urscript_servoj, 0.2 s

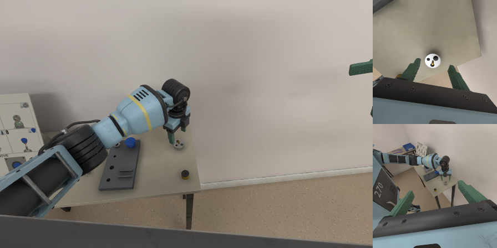R joints 62 87 -34 116 -35 62 -52, 365 -285 434, 24 88 -41, 97 -24 4, 110. L joints 71 7 -64 58 -125 93 104, 549 72 65, 0 0 -100, 87 -49 0, 69. Torso joints 515. Base. Head 4 46. Camera 96 6 601, 69 5 -72, 7 -100 0
servoj([1.0802, 1.5215, -0.5885, 2.0260, -0.6062, 1.0783, -0.9153]) # right
rq_move(0) # right
servoj([1.2360, 0.1219, -1.1127, 1.0113, -2.1792, 1.6213, 1.8166]) # left
rq_move(94) # left
set_torso([0.515])
set_base([0.000, 0.000, 0.0000])
set_head([0.0698, 0.8022])

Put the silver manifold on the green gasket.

servoj([1.2331, 0.1209, -1.1137, 1.0100, -2.1807, 1.6177, 1.8171]) # left
